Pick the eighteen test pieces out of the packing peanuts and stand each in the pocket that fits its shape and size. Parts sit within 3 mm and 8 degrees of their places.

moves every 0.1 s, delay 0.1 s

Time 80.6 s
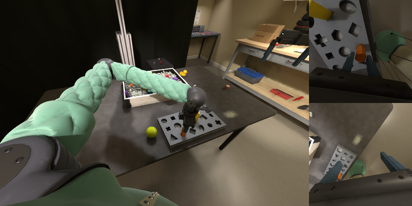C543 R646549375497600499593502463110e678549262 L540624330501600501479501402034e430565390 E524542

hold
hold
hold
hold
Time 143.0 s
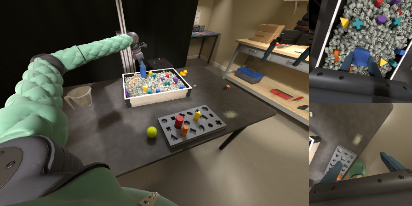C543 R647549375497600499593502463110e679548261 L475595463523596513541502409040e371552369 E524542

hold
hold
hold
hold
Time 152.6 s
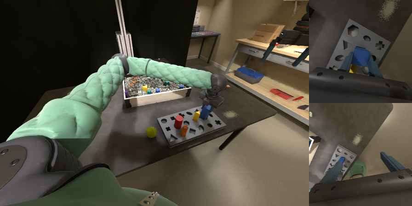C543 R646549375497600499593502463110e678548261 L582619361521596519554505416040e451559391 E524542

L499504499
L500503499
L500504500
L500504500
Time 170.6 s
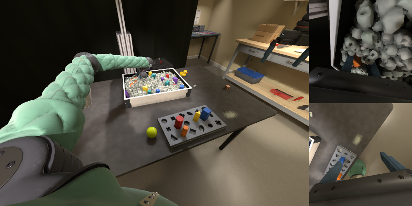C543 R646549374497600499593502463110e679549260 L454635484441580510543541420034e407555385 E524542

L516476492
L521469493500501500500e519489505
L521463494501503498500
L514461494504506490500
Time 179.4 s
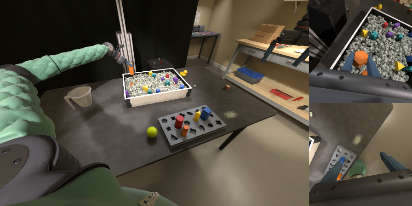C543 R647549375497600499593502463110e679549261 L448596475560570538550504413034e347557348 E524542

hold
hold
hold
hold
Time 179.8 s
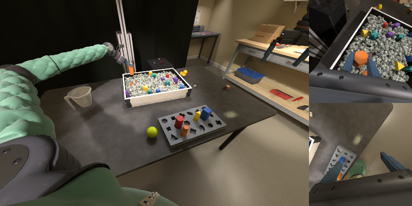C543 R647549375497600499593502463110e679549261 L448596475560570538550504413034e347557348 E524542

hold
hold
hold
hold
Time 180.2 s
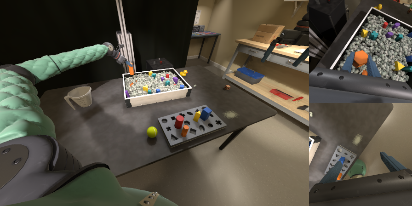C543 R647549375497600499593502463110e679549261 L448596475560570538550504413034e347557348 E524542

hold
hold
hold
hold
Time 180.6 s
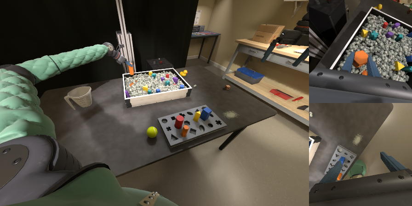C543 R647549375497600499593502463110e679549261 L448596475560570538550504413034e347557348 E524542

hold
hold
hold
hold
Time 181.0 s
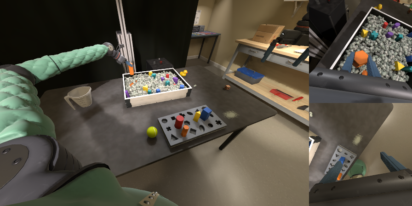C543 R647549375497600499593502463110e679549261 L448596475560570538550504413034e347557348 E524542

hold
hold
hold
hold
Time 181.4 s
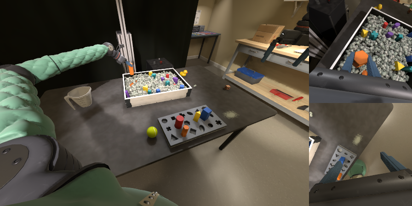C543 R647549375497600499593502463110e679549261 L448596475560570538550504413034e347557348 E524542

hold
hold
hold
hold
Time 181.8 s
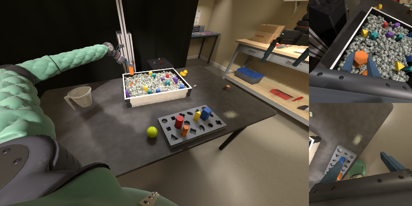C543 R647549375497600499593502463110e679549261 L448596475560570538550504413034e347557348 E524542

hold
hold
hold
hold
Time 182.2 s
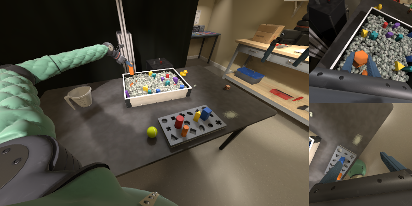C543 R647549375497600499593502463110e679549261 L448596475560570538550504413034e347557348 E524542

hold
hold
hold
hold
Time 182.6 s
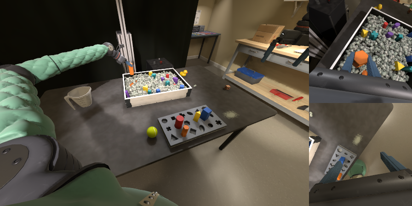C543 R647549375497600499593502463110e679549261 L448596475560570538550504413034e347557348 E524542

hold
hold
hold
hold
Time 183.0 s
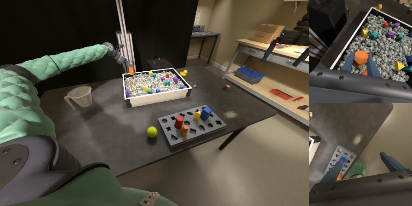C543 R647549375497600499593502463110e679549261 L448596475560570538550504413034e347557348 E524542

hold
hold
hold
hold
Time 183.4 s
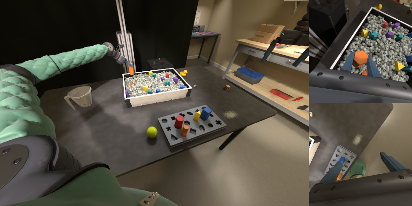C543 R647549375497600499593502463110e679549261 L448596475560570538550504413034e347557348 E524542

hold
hold
hold
hold
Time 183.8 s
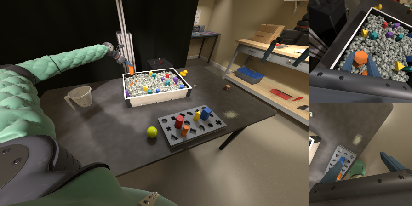C543 R647549375497600499593502463110e679549261 L448596475560570538550504413034e347557348 E524542

hold
hold
hold
hold
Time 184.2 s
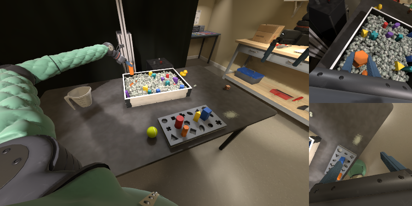C543 R647549375497600499593502463110e679549261 L448596475560570538550504413034e347557348 E524542

hold
hold
hold
hold
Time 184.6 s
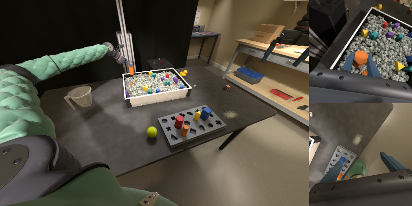C543 R647549375497600499593502463110e679549261 L448596475560570538550504413034e347557348 E524542

hold
hold
hold
hold
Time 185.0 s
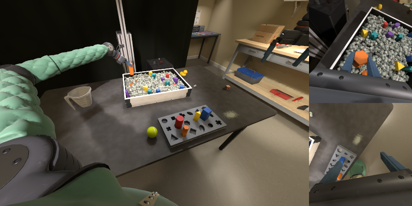C543 R647549375497600499593502463110e679549261 L448596475560570538550504413034e347557348 E524542

hold
L501497498
L506496492
L514495484
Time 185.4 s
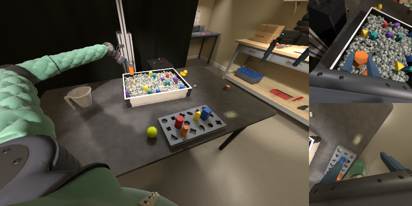C543 R647549375497600499593502463110e679549261 L449596475560570538550503413034e347557348 E524542

L524494472
L532493462
L537491455500501500500e499497500
L537491454500502500500e500496500
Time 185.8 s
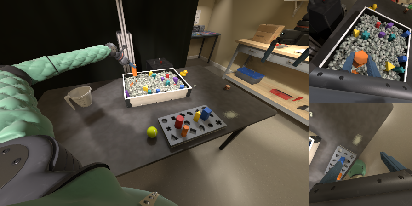C543 R647549375497600499593502463110e679549261 L459595463560570538550504414034e345556346 E524542

L538492454500502500500e502497503
L538495456500502500500
L540497454500503500500
L539499453
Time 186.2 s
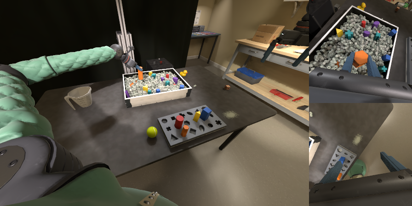C543 R647549375497600499593502463110e679549261 L475593445561570537548504412034e343555344 E524542

L540499452500503500500
L540499454499503499500e511500514
L539502455499503499500e513499515
L539504454500503500500e515500516
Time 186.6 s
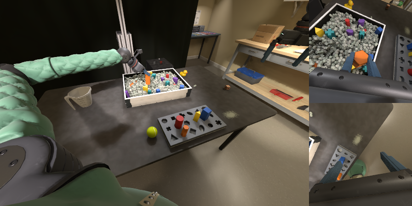C543 R647549375497600499593502463110e679549262 L491593425563570534545503411034e345555346 E524542

L537505455e517501518
L537504455500502500500
L539505453500503500500
L539506454500503500500
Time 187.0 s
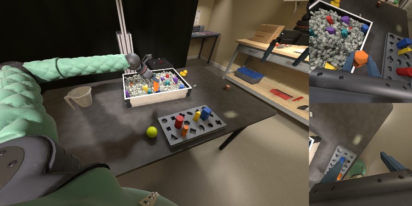C543 R647549375497600499593502463110e679549262 L506596407563570532542504409034e350555352 E524542

L539506455500503500500
L539505454e532503527
L539505454499502499500e534503527
L539504455500503499500
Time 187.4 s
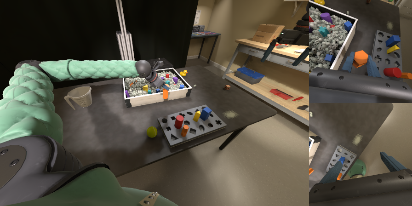C543 R647549375497600499593502463110e679548262 L522598388564570530539504408034e360556361 E524542

L538506455500503500500
L539507453
L538509453500501500500e548510529
L537511454
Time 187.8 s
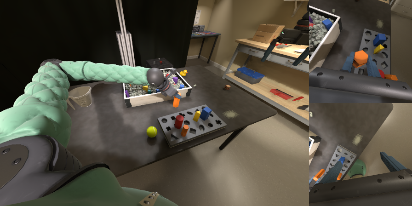C543 R647548375497600499593502463110e679548262 L538601370565570528536503407034e375559371 E524542

L534514458500501500500
L531517463
L522521473
L512523484e521519506
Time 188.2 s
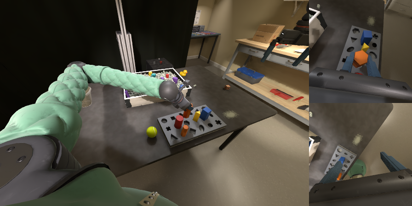C543 R647549375497600499593502463110e678549262 L552609353566570527535503406034e395566381 E524542

L504522493e509516501
L500517498e503512499
L499510500
L499503500
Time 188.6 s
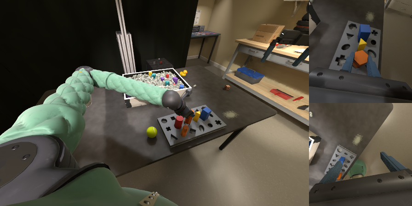C543 R647549375497600499593502463110e678549261 L554618351566570527535503406034e401572383 E524542

hold
hold
hold
hold
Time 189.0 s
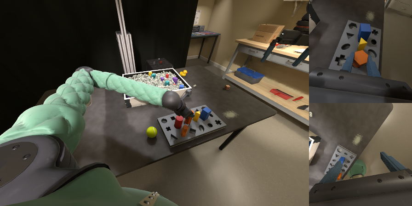C543 R647549375497600499593502463110e678549262 L554618351566570527535503406034e401573382 E524542

L497499500
hold
hold
hold
